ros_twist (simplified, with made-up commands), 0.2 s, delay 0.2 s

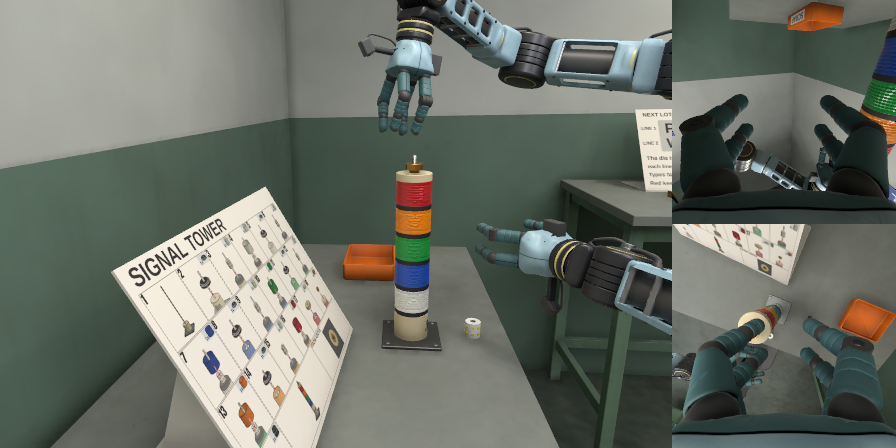R 549 -172 365, 16 14 -98, 37 -93 -7, 39, tips 19 -28 131, 19 27 131, -19 27 131, -19 -27 131. L 369 -137 181, 40 -92 -4, 92 40 2, 74, tips 19 45 131, 19 -45 131, -19 -45 131, -19 45 131. Base. Camera 551 650 407, 13 -96 -25, -99 -13 -2

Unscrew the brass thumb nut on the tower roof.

right_twist: {linear: {x: -0.068, y: 0.096, z: -0.094}, angular: {x: -0.19, y: 0.34, z: -1.20}}
right_gripper: {position: 0.038}
right_thumb: {thumb_x: 0.000, thumb_y: 0.000, thumb_z: 0.000}
right_index: {index_x: 0.000, index_y: 0.000, index_z: 0.000}
right_middle: {middle_x: 0.000, middle_y: 0.000, middle_z: 0.000}
right_ring: {ring_x: 0.000, ring_y: 0.000, ring_z: 0.000}
left_twist: {linear: {x: 0.098, y: 0.106, z: 0.012}, angular: {x: 0.04, y: -0.02, z: 0.96}}
left_gripper: {position: 0.074}
left_thumb: {thumb_x: 0.000, thumb_y: 0.000, thumb_z: 0.000}
left_index: {index_x: 0.000, index_y: 0.000, index_z: 0.000}
left_middle: {middle_x: 0.000, middle_y: 0.000, middle_z: 0.000}
left_ring: {ring_x: 0.000, ring_y: 0.000, ring_z: 0.000}
cmd_vel: {linear: {x: 0.000, y: 0.000}, angular: {z: 0.00}}
